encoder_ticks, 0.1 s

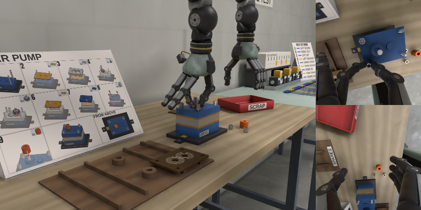R joints 91 48 -118 119 -66 -12 -21, 414 -235 143, 0 0 -100, -100 1 0, 103, tips 0 -61 145, 23 59 147, 0 59 147, -23 59 147. L joints 94 17 -127 114 -50 -17 -107, 418 53 116, 11 -9 -99, -32 -95 5, 7, tips 0 15 145, 23 -98 133, 0 -10 146, -23 -105 127. Torso joints 928. Base. Camera -32 737 287, 65 -73 -21, -75 -66 -1
3085,2598,709,3402,1302,1911,1804,103,0,-61,145,23,59,147,0,59,147,-23,59,147,3120,2237,600,3345,1481,1858,831,7,0,15,145,23,-98,133,0,-10,146,-23,-105,127,928,0,0,2048

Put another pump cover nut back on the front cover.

3092,2597,704,3405,1304,1914,1806,104,0,-62,145,23,59,147,0,59,147,-23,59,147,3132,2228,586,3347,1499,1866,571,0,0,-1,138,23,-99,133,0,12,135,-23,-106,126,925,0,0,2048
